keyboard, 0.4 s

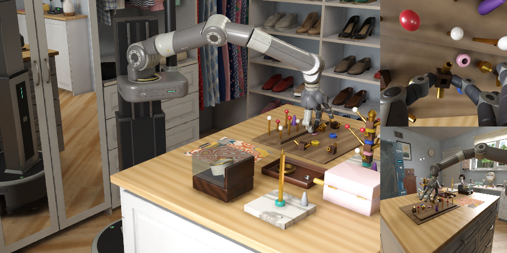R 505 753 2063, 13 98 16, 60 -20 77, 24, tips 0 -26 176, 30 103 173, 0 22 177, -30 105 172. Base. Camera 823, -1 34 94, 100 2 0

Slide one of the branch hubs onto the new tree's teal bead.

> a1 r10 w6 e2 x15 index 0 -1 1 ring 0 -6 2
